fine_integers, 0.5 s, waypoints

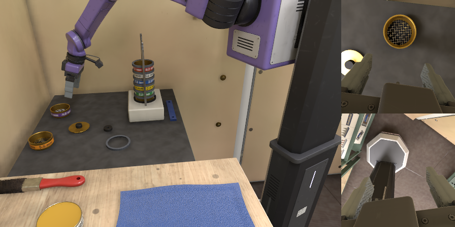R 290 -80 1126, 0 0 -100, 34 -94 0, 94. L 536 598 892, 13 26 -96, 89 -46 0, 87. Base. Camera -528 729 1339, 76 -42 -49, -48 -88 -1
29045,-7995,112632,-30914,-5406,0,9400,53584,59846,89217,-25308,-15459,-3681,8750,0,0,0

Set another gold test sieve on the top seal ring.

29033,-8002,112628,-30926,-5406,18,9400,55923,65415,84339,-27458,-10965,-5378,8750,-2,-7,-5
